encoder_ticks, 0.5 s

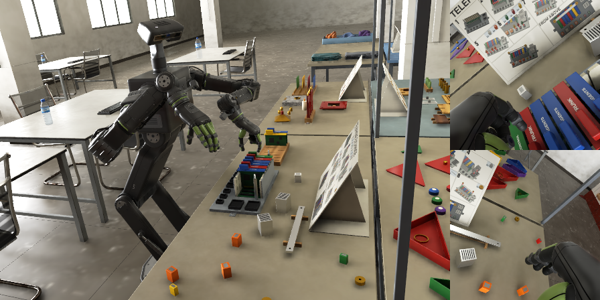R joints 9 76 27 121 -112 101 -141, 381 -451 338, 0 0 -100, 94 -34 0, 96, tips 15 -12 123, 21 106 124, 4 106 125, -13 107 122, -28 104 102. L joints 75 15 -89 114 42 -97 95, 415 -30 152, -5 -1 -100, -100 1 5, 35, tips 15 -12 124, 15 -81 125, 6 -43 74, -10 -41 63, -21 -39 58. Torso joints 460. Base. Camera 855 -1504 756, -33 87 -36, 94 32 -10
2154,2907,2352,3428,771,3201,440,96,15,-12,123,21,106,124,4,106,125,-13,107,122,-28,104,102,2903,2218,1040,3346,2521,944,3129,35,15,-12,124,15,-81,125,6,-43,74,-10,-41,63,-21,-39,58,460,0,0,2048

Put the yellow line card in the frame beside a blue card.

2152,2904,2354,3426,769,3202,437,96,15,-12,123,21,106,124,4,106,125,-13,107,122,-28,104,102,2905,2489,1030,3499,2522,1037,3058,35,15,-12,124,15,-81,125,6,-44,74,-10,-40,66,-21,-39,60,461,0,0,2048
